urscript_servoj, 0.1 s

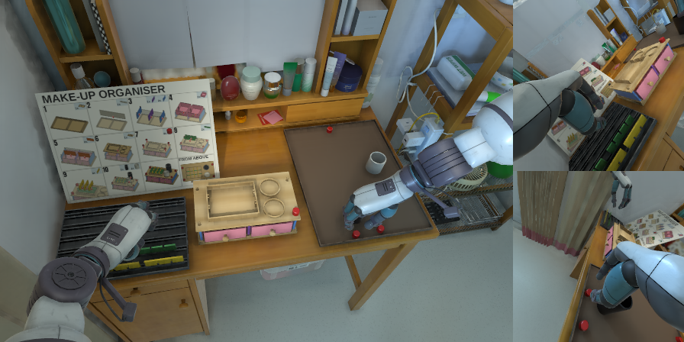R joints 93 38 -121 112 45 -21 29, 516 5 819, 1 5 -100, 34 94 5, 14, tips 21 34 153, 23 83 155, 9 55 93. L joints 21 72 -28 91 128 -26 -79, 647 506 891, 40 -13 -91, -66 65 -38, 20, tips 21 -38 153, 29 -78 155, 5 -78 154. Torso joints 545. Base. Camera 223 442 1605, 55 -26 -79, -39 -92 4
servoj([1.6175, 0.6708, -2.1205, 1.9486, 0.7908, -0.3714, 0.5072]) # right
rq_move(225) # right
set_thumb([0.021, 0.034, 0.153]) # right
set_index([0.023, 0.083, 0.155]) # right
set_middle([0.009, 0.055, 0.093]) # right
servoj([0.3580, 1.2516, -0.4821, 1.5834, 2.2321, -0.4494, -1.3759]) # left
rq_move(212) # left
set_thumb([0.021, -0.038, 0.153]) # left
set_index([0.029, -0.078, 0.155]) # left
set_middle([0.005, -0.078, 0.154]) # left
set_torso([0.545])
set_base([0.000, 0.000, 0.0000])

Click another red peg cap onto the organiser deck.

servoj([1.6922, 0.6315, -2.2372, 1.9177, 0.8946, -0.2610, 0.4061]) # right
rq_move(224) # right
servoj([0.3578, 1.2529, -0.4818, 1.5852, 2.2320, -0.4484, -1.3752]) # left
rq_move(211) # left
set_thumb([0.021, -0.037, 0.153]) # left
set_index([0.029, -0.079, 0.155]) # left
set_base([0.000, 0.000, -0.0001])
